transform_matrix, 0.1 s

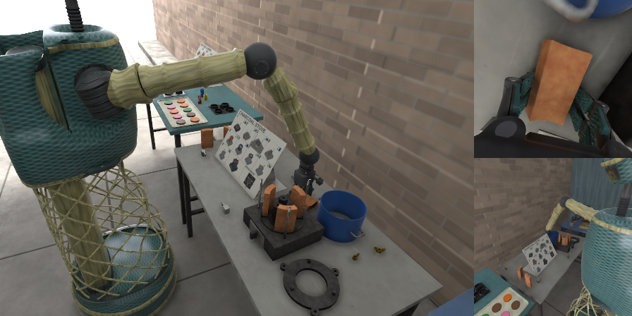R 798 -461 15, -1 1 -100, -99 -14 1, 73. Base. Camera 14 -1231 892, 41 73 -54, 88 -47 3
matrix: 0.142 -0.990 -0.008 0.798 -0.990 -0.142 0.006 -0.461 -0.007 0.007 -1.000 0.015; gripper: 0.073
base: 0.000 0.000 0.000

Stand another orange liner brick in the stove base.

matrix: 0.142 -0.990 -0.008 0.798 -0.990 -0.142 0.005 -0.462 -0.006 0.007 -1.000 0.023; gripper: 0.060
